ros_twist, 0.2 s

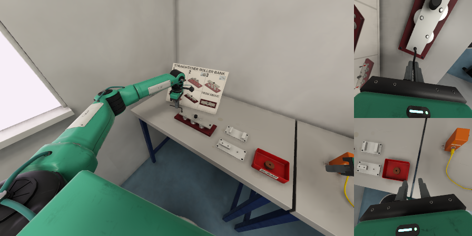R 479 -398 192, 44 4 -90, 9 -100 0, 30. L 740 272 84, 0 1 -100, -100 3 0, 4. Base. Camera 132 29 580, 68 27 -68, 37 -93 0

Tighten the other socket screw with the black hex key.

right_twist: {linear: {x: 0.000, y: 0.000, z: 0.000}, angular: {x: 0.00, y: 0.00, z: 0.00}}
right_gripper: {position: 0.030}
left_twist: {linear: {x: 0.008, y: 0.003, z: 0.000}, angular: {x: 0.02, y: -0.04, z: -0.26}}
left_gripper: {position: 0.000}
cmd_vel: {linear: {x: 0.000, y: 0.000}, angular: {z: 0.00}}
